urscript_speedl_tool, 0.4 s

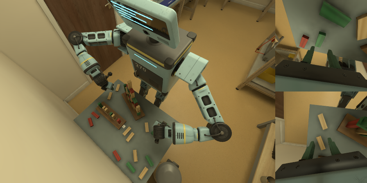R -261 898 548, 9 97 23, 94 -1 -34, 44. L 166 942 241, 29 87 40, -80 0 60, 44. Base. Camera 1009, -2 87 50, 100 3 0

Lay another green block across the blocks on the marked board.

speedl(in_tool([0.000, 0.000, 0.000, 0.00, 0.00, 0.00]), a=5) # right
rq_move(153) # right
speedl(in_tool([0.011, -0.017, 0.042, 0.07, 0.07, 0.12]), a=5) # left
rq_move(153) # left
set_base([0.000, 0.000, 0.000])
